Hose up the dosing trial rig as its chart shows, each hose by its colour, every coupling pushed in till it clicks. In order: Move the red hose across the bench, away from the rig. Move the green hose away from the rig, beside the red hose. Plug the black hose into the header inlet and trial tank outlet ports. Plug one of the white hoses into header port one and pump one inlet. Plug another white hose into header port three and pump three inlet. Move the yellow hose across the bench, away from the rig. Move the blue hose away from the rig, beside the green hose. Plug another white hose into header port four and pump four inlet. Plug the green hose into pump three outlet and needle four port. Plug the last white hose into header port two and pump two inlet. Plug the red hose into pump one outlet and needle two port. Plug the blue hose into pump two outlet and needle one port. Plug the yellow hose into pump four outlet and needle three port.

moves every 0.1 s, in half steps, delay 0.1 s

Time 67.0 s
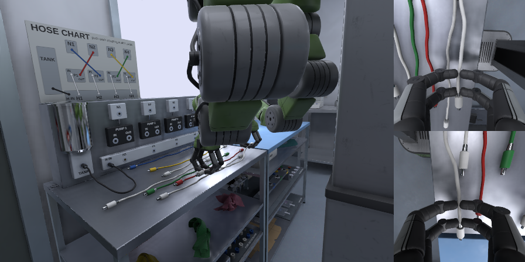C510 R561571496502600503419500558001t519491631i518508631m482510630r482491630e571524418 L503571419497600498578501437001t518507631i518490631m482490630r482509630e509513343

R382462453502464502500 L422452485504528508500
R378466451502464504500 L420456485504530510500
R382466451502464504500 L420456485504530510500
R396466451502464504500 L420454485504530510500
R410466449502464506500 L422454483502530510500
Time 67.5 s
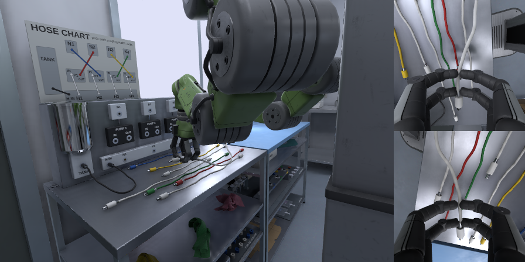C510 R529559482499600506404497527001t519491631i518508631m482510630r482491630e568521416 L481556416491599505557509418001t518507631i518490631m482490630r482509630e507511341

R422466447502464506500e490478498 L422456483502530510500e488508510
R426466446502464504500e488478500 L420456483504530510500e486510512
R420474447500462504500 L422462481504530508500e482504510
R410482447498462506500e484494506 L426470478500530506500e480502514
R404494443494462508500e462498514 L428478476496530504500e488500510
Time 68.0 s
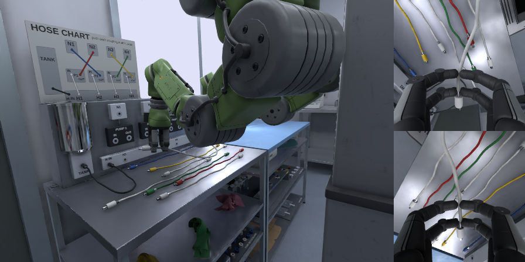C510 R509551470494600507400494497001t519491631i518508631m482510630r482491630e564516416 L461545412486598511533516407001t518507631i518490631m482490630r482509630e504512342

R404502441492462506500m500491495e476502510 L432486474494530502500e472496518
R404508441492462506500 L434490472494530500500
R404510441492462508500 L434490472492530500500
R404510441492462508500 L436492472492530502500
R404508441492462508500 L436492472494530502500
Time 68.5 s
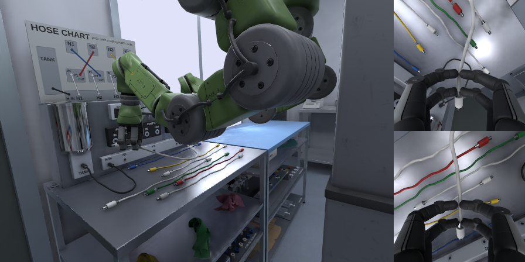C510 R482551454489599499408489462001t519491631i518508631m482510630r482491630e552515420 L442541406488599512504512401001t518507631i518490631m482490630r482509630e496511347

R404508441492462508500 L436492472494530500500e464480514
R404510443492462508500 L436490474492530500500e460474514
R406514453490466510500 L438490478492528500500e458472516
R410520469488470510500e462496506 L442492486492524498500e452472520
R418530503486478510500e470492508 L450494502490516494500e448468528
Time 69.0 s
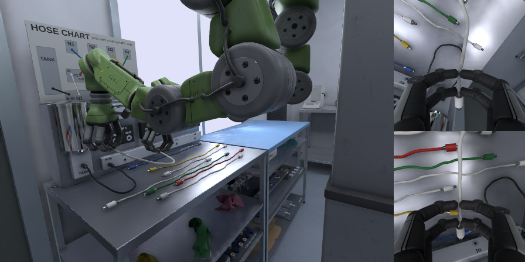C510 R453555436486598486430480432001t519491631i518508631m482510630r482491630e533512422 L422539398492599507473505404001t518507631i518490631m482490630r482509630e485506351

R428540534484488508500 L460496514490508490500
R438542548486496506500 L472494516492504492500
R448536544492500508500 L486494514496500496500e478472518
R464528530 L498496506498500500500
R480516518
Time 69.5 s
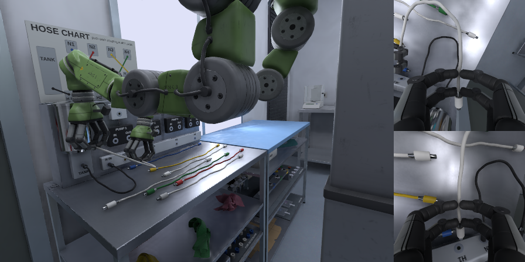C510 R435564441484595473439469427001t519491631i518508631m482509630r482491630e517506431 L412538400500600501465500406001t518507631i518490631m482490630r482509630e474497358

R492508510
R496504506
Rt500504498i500493497m500494497r500507497
Rt500503498i500495498m500496498r500504498
Re496506504
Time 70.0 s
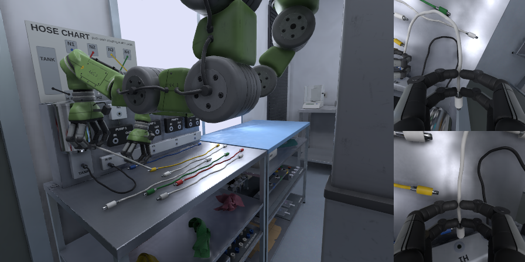C510 R430568444482594473440467427001t519491631i518508631m482509630r482491630e513504433 L412538400499600500465500406001t518507631i518490631m482490630r482509630e474496358

hold
Rr500505498
hold
hold
R504498502 L504500502
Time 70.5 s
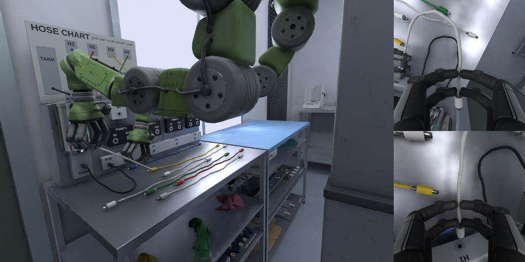C510 R430568444481594473439467427002t519490631i518508631m482510631r482491631e514505433 L412538400499600500465500406001t518507631i518490631m482490630r482509630e474496358

R506498504
L504498502
R504498500
hold
hold
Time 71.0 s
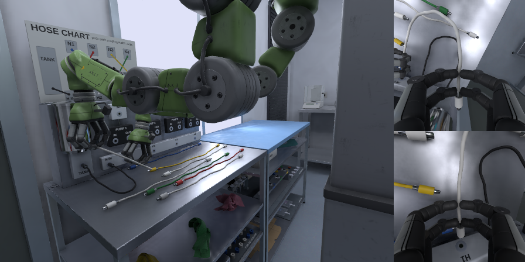C510 R430568445481594473439467427002t519490631i518508631m482510631r482491631e514505433 L412538401499600500465500406001t518507631i518490631m482490630r482509630e474496358

R494498506504506506500
R484498512508510510500
R484498512
R488498512502502502500
R492498510
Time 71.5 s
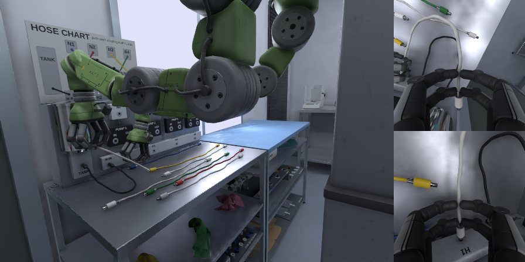C510 R427568447476594477438467429002t519490631i518508631m482510631r482491631e514506432 L412538401499600500465500406001t518507631i518490631m482490630r482509630e474496358

R494498506
R498498504t500504498i500494497m500495497r500506497
Rt500504497i500493496m500494496
Rt500505497m500493496r500508496
Rt500506496i500492495m500492495
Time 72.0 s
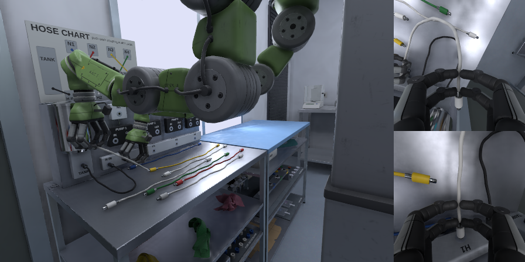C510 R426568448476594477437467429002t519490631i518508631m482510630r482491631e513506433 L412538401499600500465500406001t518507631i518490631m482490630r482509630e474496358

R500498502t500507495i500489493m500489494r500511494
R494498508t500511493i500484489m500484490r500516490
R490496512t500512492i500482488m500482488r500518488
R490494512
R492494512t500512492i500481488
Rt500511493i500483489m500484490r500517490
